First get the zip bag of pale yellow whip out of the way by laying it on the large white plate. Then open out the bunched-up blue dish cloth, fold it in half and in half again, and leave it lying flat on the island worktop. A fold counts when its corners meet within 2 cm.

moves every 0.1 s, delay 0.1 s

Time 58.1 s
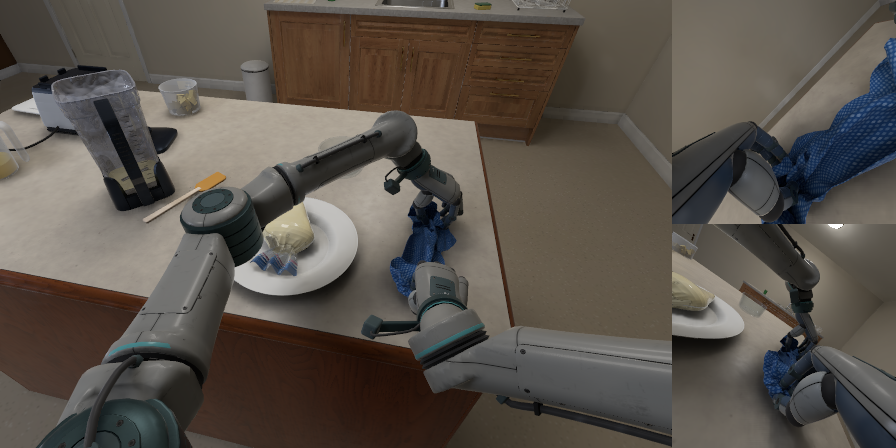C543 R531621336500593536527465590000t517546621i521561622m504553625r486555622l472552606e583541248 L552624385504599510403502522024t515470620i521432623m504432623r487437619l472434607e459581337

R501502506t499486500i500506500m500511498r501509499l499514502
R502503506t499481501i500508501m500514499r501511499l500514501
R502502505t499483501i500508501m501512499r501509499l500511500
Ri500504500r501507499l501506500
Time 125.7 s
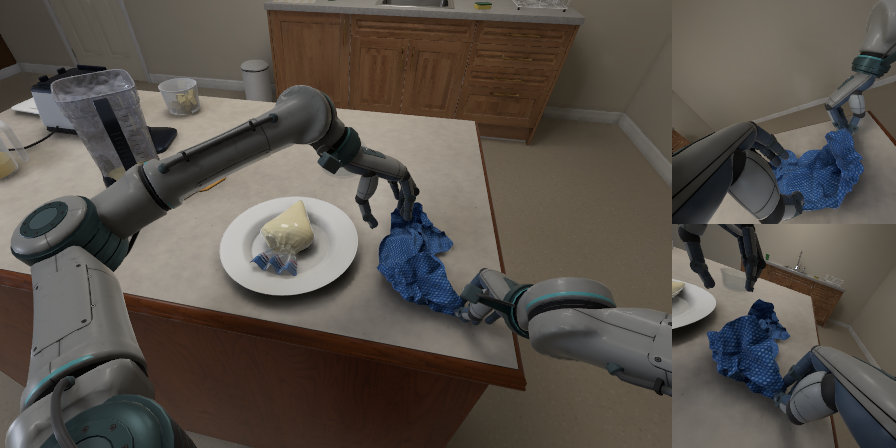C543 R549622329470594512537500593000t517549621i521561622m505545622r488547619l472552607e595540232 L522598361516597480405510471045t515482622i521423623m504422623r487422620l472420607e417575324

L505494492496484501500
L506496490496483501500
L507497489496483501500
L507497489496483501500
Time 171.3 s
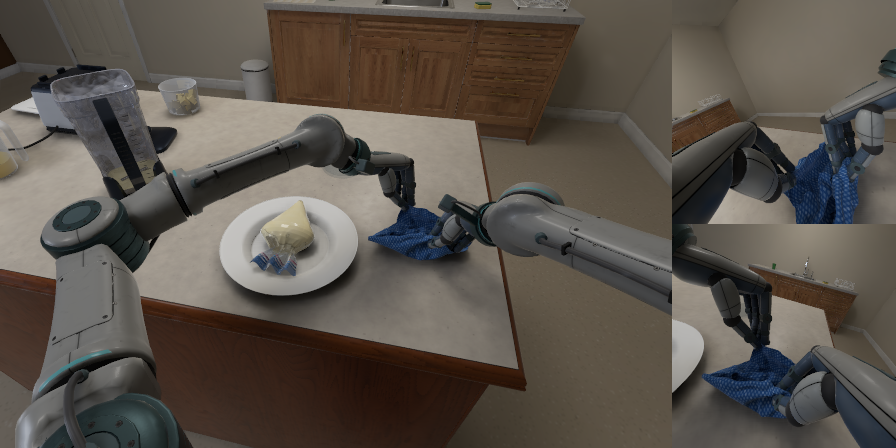C543 R544615363462591513532500595000t517545622i521558622m504550624r487548619l472550606e583549254 L533607379538591482423521440000t515458623i522447621m504451624r488452620l473443607e423579327

hold
hold
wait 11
L498498493502501498500
L497496486504503496500
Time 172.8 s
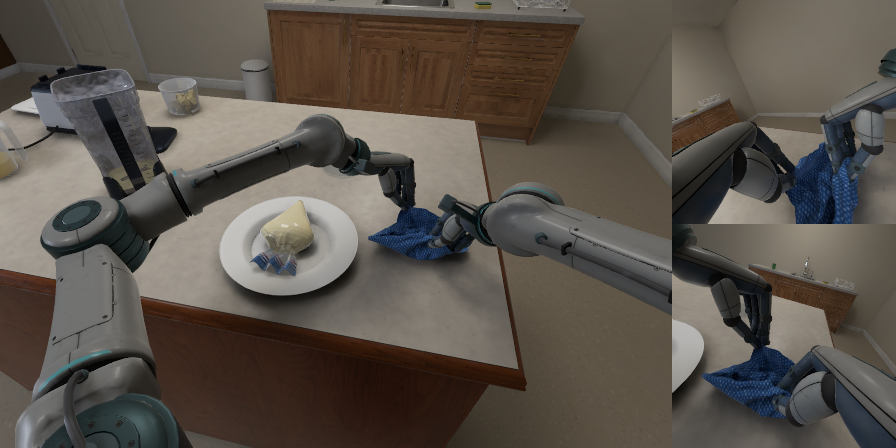C543 R544615363462591513532500595000t517545622i521558622m504550624r487548619l472550606e583549254 L533607379539590482423521440000t515458623i522447621m504451624r488452620l473443607e421579326

L496495484505503495500
L496496486504503495500
L498498492502502497500
hold
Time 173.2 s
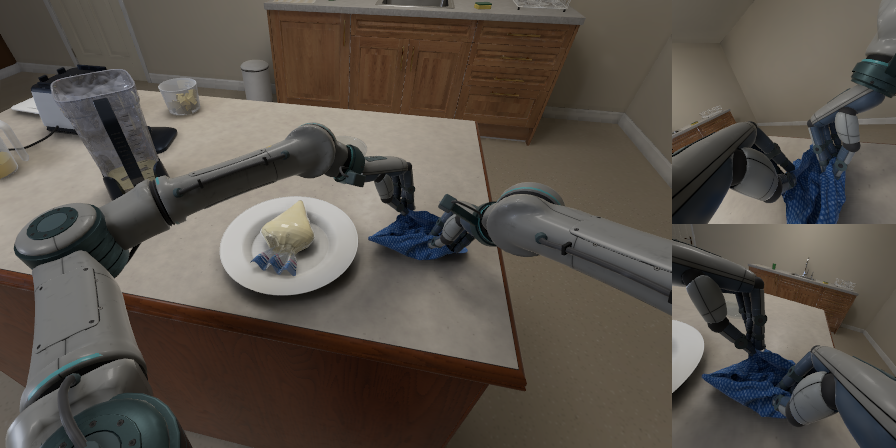C543 R544615363462591513532500595000t517545622i521558622m504550624r487548619l472550606e583549254 L532605373544589486422530445000t515458623i522447621m504451624r488452620l473443607e416579323

hold
hold
L500500499
hold
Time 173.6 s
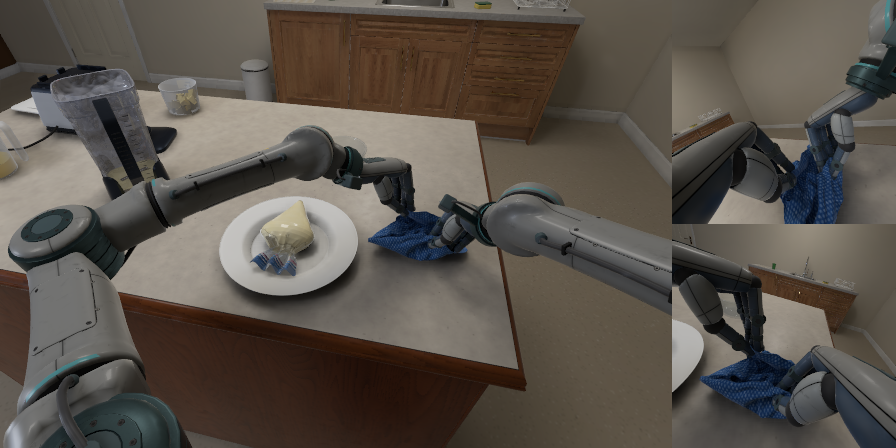C543 R544615363462591513532500595000t517545622i521558622m504550624r487548619l472550606e583549254 L532605373545588486422531445000t515458623i522447621m504451624r488452620l473443607e416579323

Lt501484493i499506498m500504498r500499500l500499500
Lt501496496i500498500m499492501r500495500l499493501
Lt500512499i500488502m500485500r499481501l498486501
Lt500520499i500485502m500478499r499476500l498485500
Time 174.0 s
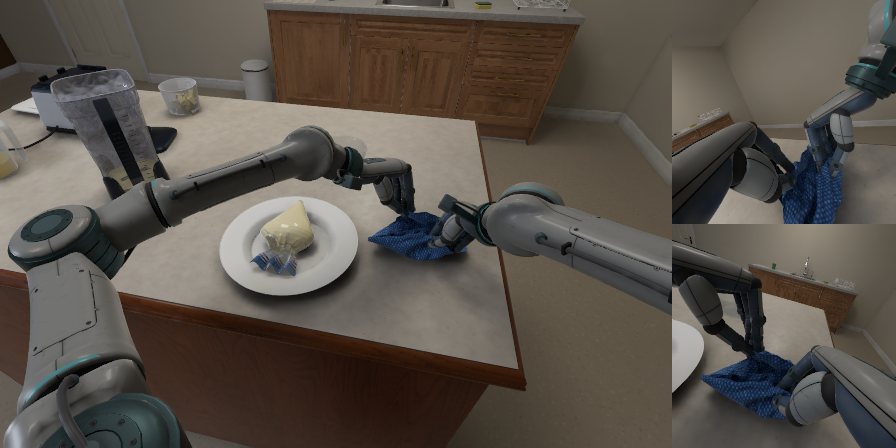C543 R544615363462591513532500595000t517545622i521558622m504550624r487548619l472550606e583549254 L532605373545588486422531445000t515458622i522445621m503448624r488449620l472439608e416579323

Lt500520500i499485501m501484499r500482500l500489500
Lt500511500i499490500m500490499r501491499l501494499
Lr501497499
hold
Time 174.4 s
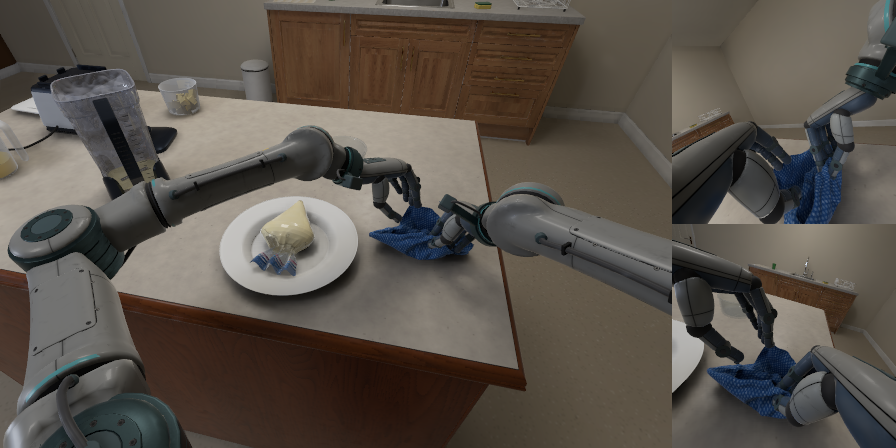C543 R544615363462591513532500595000t517545622i521558622m504550624r487548619l472550606e583549254 L532605373545588486422531445035t515477622i521428623m504428623r488428620l472425608e416579323

Lm500499500r500499500
hold
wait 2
L497496502500501499500
L492486505501502500500
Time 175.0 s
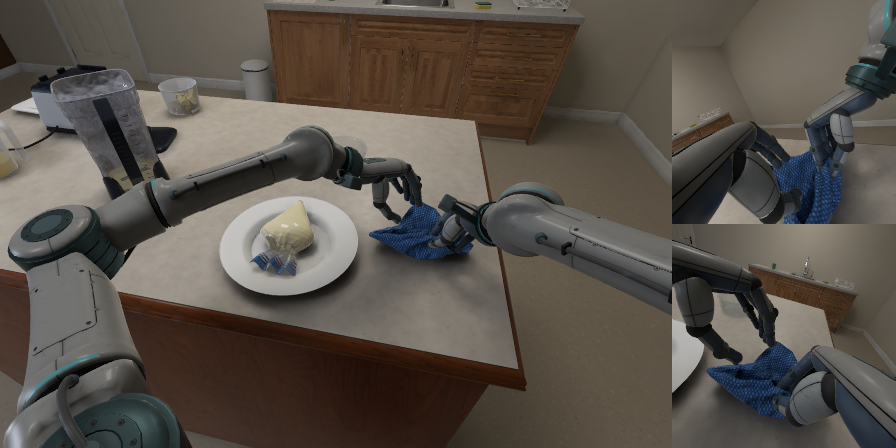C543 R544615363462591513532500595000t517545622i521558622m504550624r487548619l472550606e582549254 L531604373545588486422531445037t515478622i521427623m504427623r488426620l472425608e416578323

L488482510503505501500
L489489515506509501500
L493499519508513501500
Re500500500 L496504521508514501500e515507510
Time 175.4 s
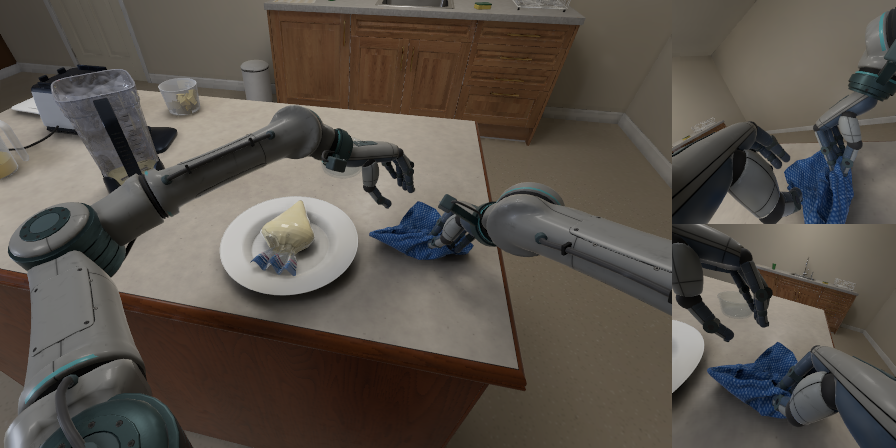C543 R544615363462591513532500595000t517545622i521558622m504550624r487548619l472550606e583549254 L527600379542590488416534459037t515478622i521427623m504427623r488426620l472425608e418578325

L496506521509514500500
L495507520509515501500
L496506518509515501500
L499509515508514500500
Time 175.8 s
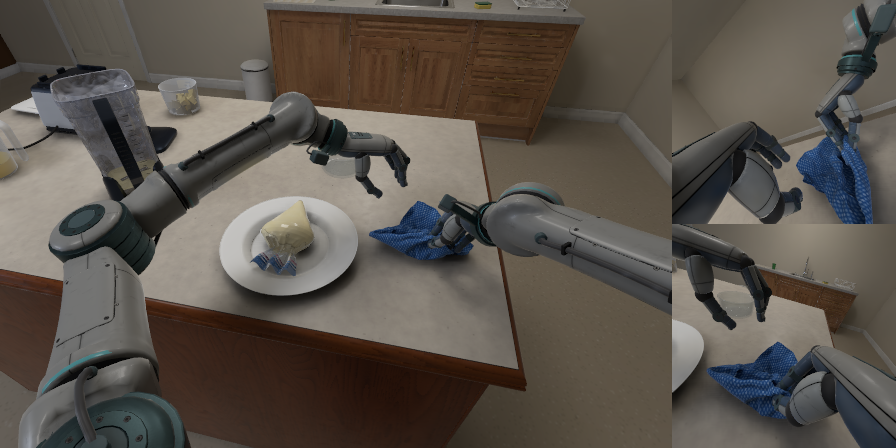C543 R544615363462591513532500595000t517545622i521558622m504550624r487548619l472550606e583549254 L525602388539591491409538484037t515478622i521427623m504427623r488426620l472425608e426581329

L500511513508514498500
L501513511507515498500
L502514510507515498500
L503514510507515498500
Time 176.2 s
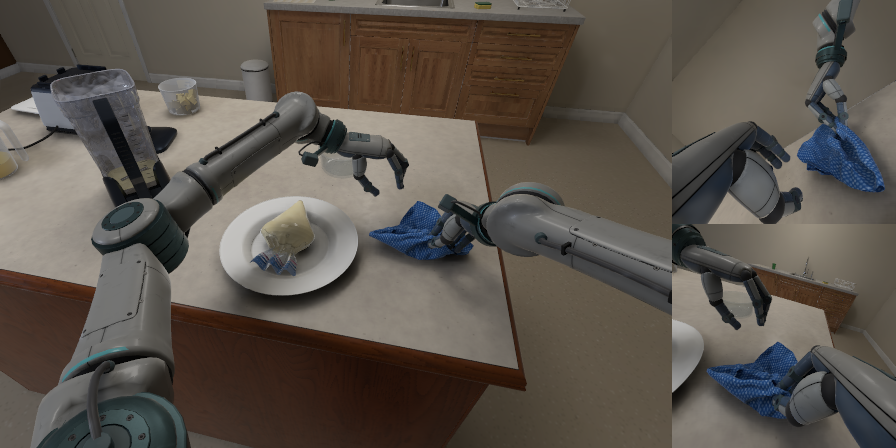C543 R544615363462592513532500595000t517545622i521558622m504550624r487548619l472550606e583549254 L526607393541591492409541509037t515478622i521427623m504427623r488426620l472425608e436584333

L503514509507514498500
L503515509507515498500
L502513508506513498500
L502506504
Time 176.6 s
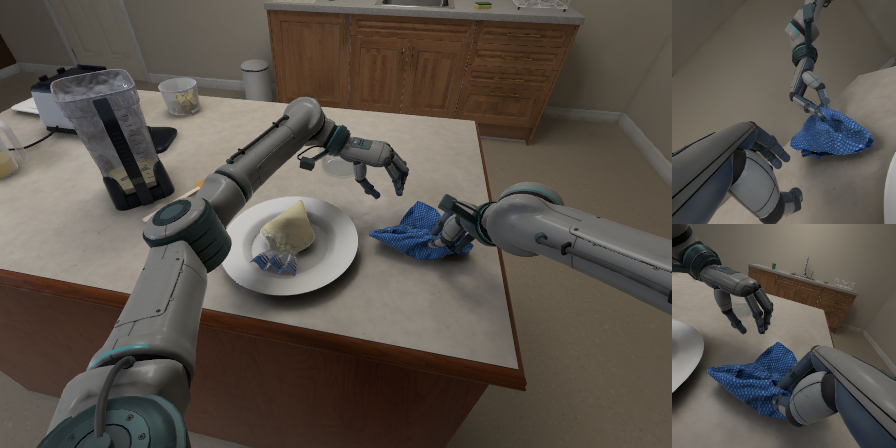C543 R544615363462591513532500595000t517545622i521558622m504550624r487548619l472550606e582549254 L527613397543590492416543532037t515478622i521427623m504427623r488426620l472425608e450585335

hold
hold
hold
hold
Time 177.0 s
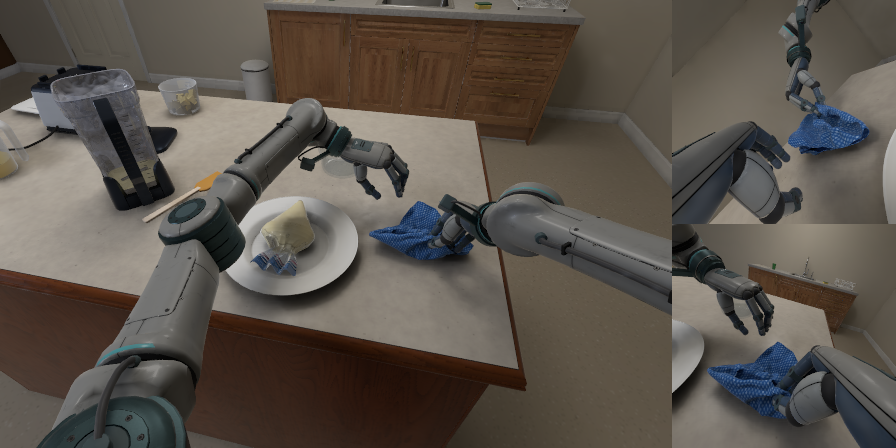C543 R544615363462591513532500595000t517545622i521558622m504550624r487548619l472550606e583549254 L527613397543590492416543534037t515478622i521427623m504427623r488426620l472425608e452585336

L502501500501500501500t500499500m500502500r500502500l500501500
L507500499503496504500t500488500i500511500m500512500r500512500l500512500
L512498498505492506500m500512500r500512500
L515497497507490507500t500488500i500512499m500511500r500511500l501511500e482500497
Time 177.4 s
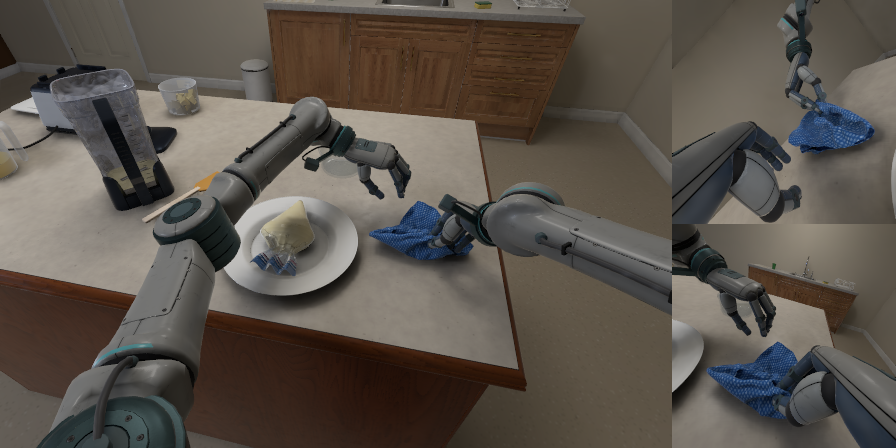C543 R544615363462591513532500595000t517545622i521558622m504550624r487548619l472550606e583549254 L530614397538592498412537530020t515470622i521435623m504436623r488436620l472434608e448584335

L516498497508489507500t500497499i500503500m500501500
L516499498508489507500t500497500i500504499m500503500
L516498498507490507500t500498499i500501500m500502499l500501500
L515499495506491506500t501493498i500504499m500504499
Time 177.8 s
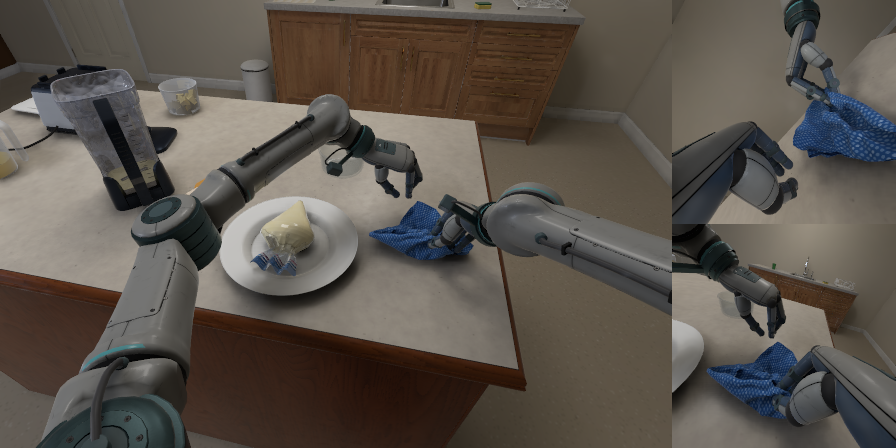C543 R544615363462591513532500595000t517545622i521558622m504550624r487548619l472550606e583549254 L537613396526595514405524519009t515464622i521441622m504441623r488441620l473439608e443583335

L513499493506492505500t500499500i500497501m500501500
L509500490504494504500t500496499i499500500m500502500
L504500487t499502501i500496501m501500500
L501501486501500500500t500495499i500502500m500501500
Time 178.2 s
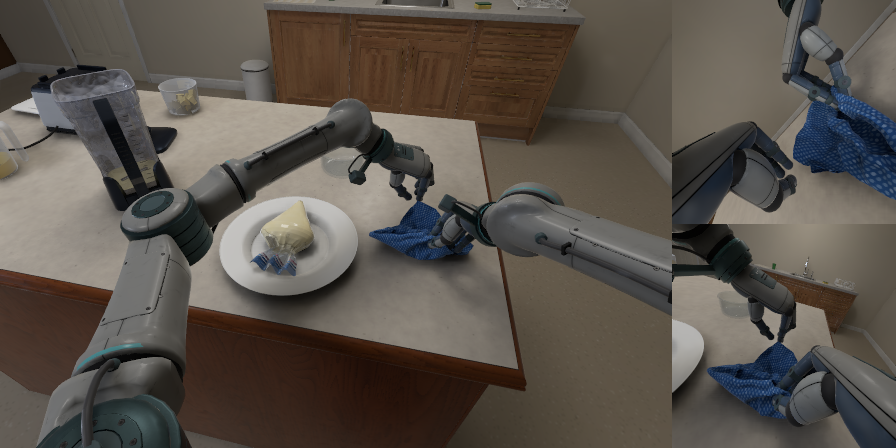C543 R544615363462591513532500595000t517545622i521558622m504550624r487548619l472550606e582549254 L540613392519596522402517511005t516461621i520440622m504443623r488441620l472439608e440580334

L500502485t499503501m500499500
L500502485
L501502486
L501506489
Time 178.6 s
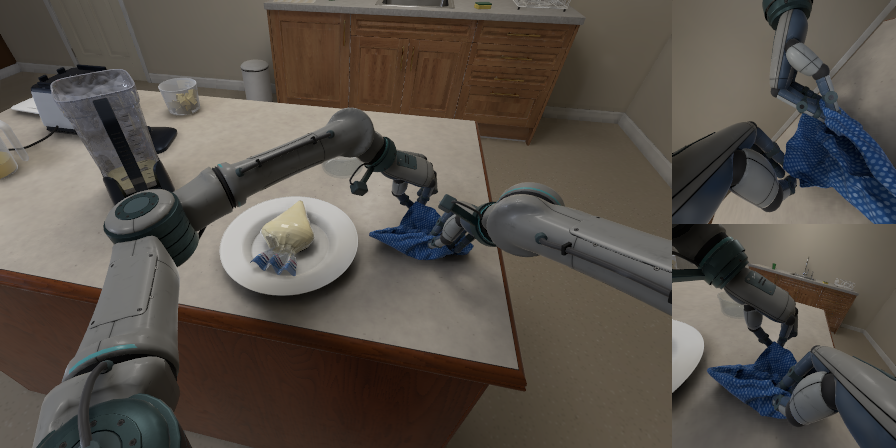C543 R544615363462591513532500595000t517545622i521558622m504550624r487548619l472550606e583549254 L540614386520595522402517512007t515463622i521441622m504442623r488441620l472439608e436580333

L501511492
L500514495
L499514498
L500514498
